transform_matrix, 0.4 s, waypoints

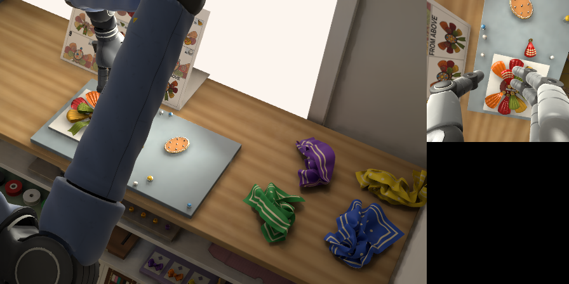R 732 51 108, 2 -22 -98, -99 -14 2, 57, tips 0 -41 177, 15 39 179, -15 39 179. Camera -436 -730 1416, 63 27 -73, 47 -88 8
matrix: 0.143 -0.990 0.015 0.732 -0.966 -0.143 -0.217 0.051 0.217 0.017 -0.976 0.108; gripper: 0.057; thumb: 0.000 -0.041 0.177; index: 0.015 0.039 0.179; middle: -0.015 0.039 0.179

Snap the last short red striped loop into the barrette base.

matrix: 0.154 -0.988 0.007 0.726 -0.968 -0.153 -0.201 0.046 0.199 0.025 -0.980 0.108; gripper: 0.046; thumb: 0.000 -0.032 0.177; index: 0.015 0.030 0.179; middle: -0.015 0.029 0.179
